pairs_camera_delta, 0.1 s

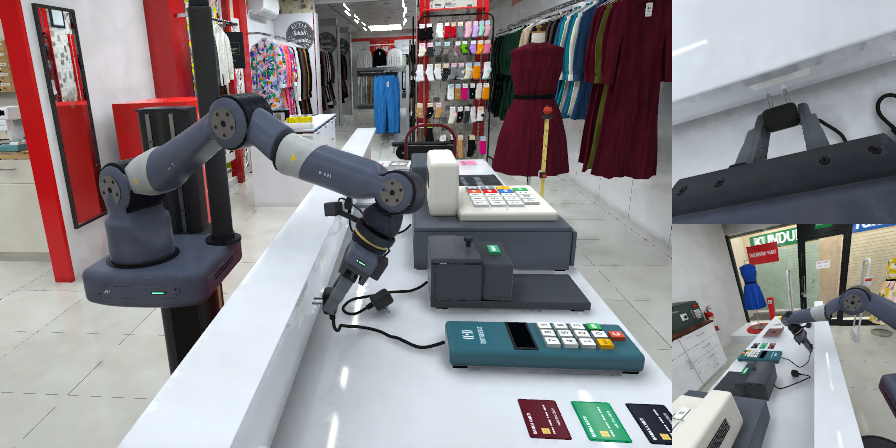R -6 132 904, -49 82 31, 13 -28 95, 36. Camera 482, -4 -96 -29

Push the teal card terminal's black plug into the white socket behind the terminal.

position x=-15 y=-5 z=+5 rotation rx=+0.0 ry=+0.2 rz=+0.7 grip=-36
